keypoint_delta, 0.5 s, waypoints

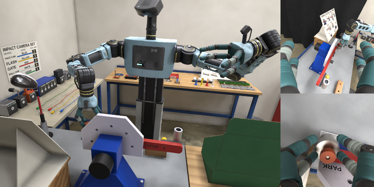R -221 462 727, 0 100 0, 99 0 14, 33, tips 19 -25 131, 19 24 131, -19 26 131, -19 -27 131. L 257 135 619, -94 30 -18, -25 -20 95, 112, tips 18 66 131, 19 -66 131, -19 -66 131, -19 66 131. Base. Camera 1513, 2 39 92, 100 -4 0

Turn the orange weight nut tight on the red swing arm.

R488499490534500483462500519t500512500i500489500m500487500r500513500 L500500500501500499501500499t500500500i500500499m500499500 B500500500
